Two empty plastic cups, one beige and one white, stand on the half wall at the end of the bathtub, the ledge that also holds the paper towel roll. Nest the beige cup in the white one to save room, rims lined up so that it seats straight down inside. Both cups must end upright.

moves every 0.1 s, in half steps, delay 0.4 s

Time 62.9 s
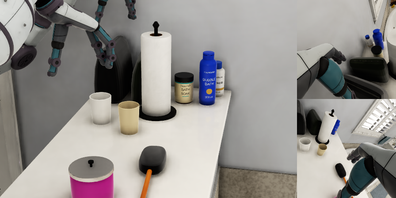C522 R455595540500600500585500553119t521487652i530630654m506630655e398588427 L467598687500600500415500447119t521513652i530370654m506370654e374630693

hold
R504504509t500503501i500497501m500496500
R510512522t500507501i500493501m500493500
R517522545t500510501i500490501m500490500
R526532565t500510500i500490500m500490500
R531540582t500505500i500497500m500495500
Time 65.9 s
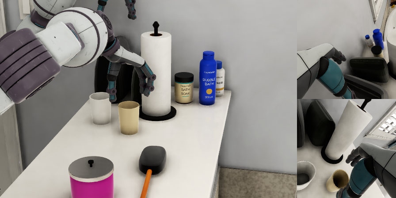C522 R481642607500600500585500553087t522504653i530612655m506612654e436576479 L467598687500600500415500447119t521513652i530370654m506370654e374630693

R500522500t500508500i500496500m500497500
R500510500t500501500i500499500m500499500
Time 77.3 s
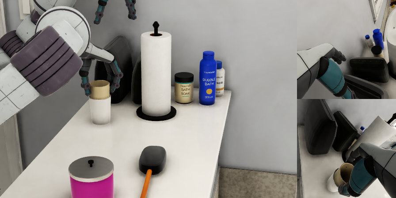C522 R457643626500600500585500553056t522517653i530594655m506593655e445580496 L467598687500600500415500447119t521513652i530370654m506370654e374630693

hold
R502506499t500507500i499495500m500498500
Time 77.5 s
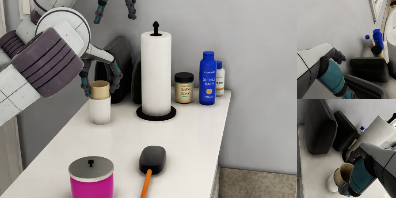C522 R456643626500600500585500553056t522518653i530594655m506593655e445580496 L467598687500600500415500447119t521513652i530370654m506370654e374630693

R502504499t500501500i500500501m500500501
R503502501t500499500i500501500m500501500
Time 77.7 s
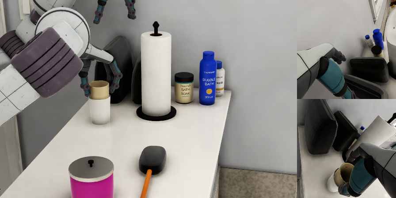C522 R456643626500600500585500553056t522517653i530594655m506593655e445580496 L467598687500600500415500447119t521513652i530370654m506370654e374630693

R503502501
R503500501t500499500i500501499m500501499
R502498499t500499500m500502500
Rt500495500i500505500m500505500
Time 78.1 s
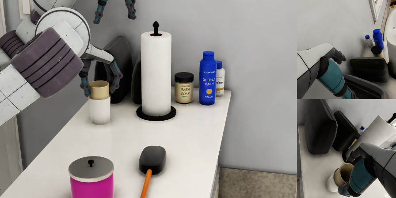C522 R457643626500600500585500553058t521517654i530596656m505594655e445580496 L467598687500600500415500447119t521513652i530370654m506370654e374630693

R500494500t500493500i500509500m500510500
R500484500t500491500i500511500m500512500
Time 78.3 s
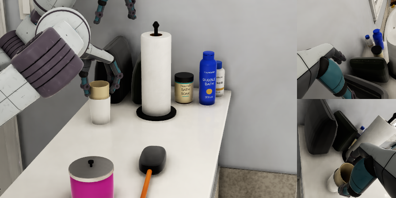C522 R457643626500600500585500553059t521515654i530596655m505594655e445580496 L467598687500600500415500447119t521513652i530370654m506370654e374630693

R498468501t500491500i500511500m500512500
R498446501t500490500i500510500m500511500
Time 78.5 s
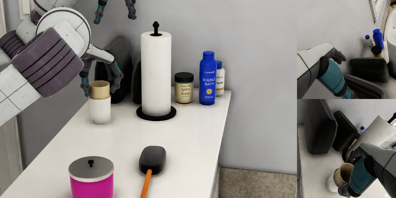C522 R457643626500600500585500553061t521515654i530597655m505595655e445580496 L467598687500600500415500447119t521513652i530370654m506370654e374630693

R493428499t500490500i500510500m500511500e484480498
R477416486t500491500i500509500m500509500e479478487
